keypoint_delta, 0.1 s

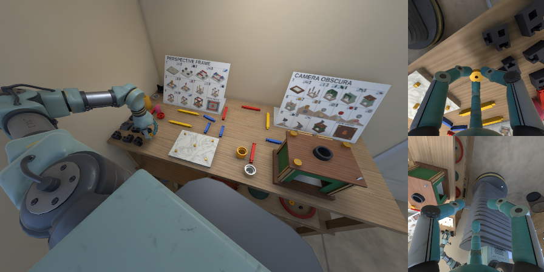R 529 277 -66, -24 96 17, -58 0 -82, 49, tips 0 -33 147, 28 16 147, -28 16 146. L -283 546 463, 0 100 0, -95 0 30, 20, tips 0 18 146, 15 -8 146, -16 -9 146. Base. Head 35 50. Camera 600, 0 77 64, 100 0 0

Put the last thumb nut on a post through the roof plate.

R500500500503500504498500497t500501500i500500500m500500500 L500497500514500496486500505t500491496i489506494m511506494 B500500500
